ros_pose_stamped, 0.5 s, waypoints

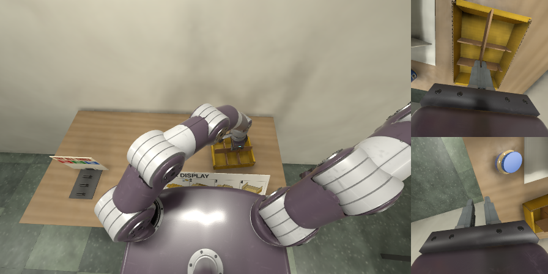R 207 -413 160, 0 0 -100, 16 99 0, 24. L 412 -134 118, 0 0 -100, 99 12 0, 2. Base. Camera 9 -1 907, 51 2 -86, 3 -100 0
right_pose: {position: {x: 0.2073, y: -0.4127, z: 0.1604}, orientation: {x: 0.079, y: 0.997, z: 0.000, w: 0.000}}
right_gripper: {position: 0.0244}
left_pose: {position: {x: 0.4120, y: -0.1341, z: 0.1182}, orientation: {x: 0.662, y: 0.749, z: 0.002, w: 0.000}}
left_gripper: {position: 0.0020}
base: {forward: 0.0000, left: 0.0000, turn_left: 0.000}

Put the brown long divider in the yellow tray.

right_pose: {position: {x: 0.2072, y: -0.4126, z: 0.1602}, orientation: {x: 0.079, y: 0.997, z: 0.000, w: 0.000}}
left_pose: {position: {x: 0.4119, y: -0.1341, z: 0.1049}, orientation: {x: 0.662, y: 0.749, z: 0.002, w: 0.001}}
left_gripper: {position: 0.0033}
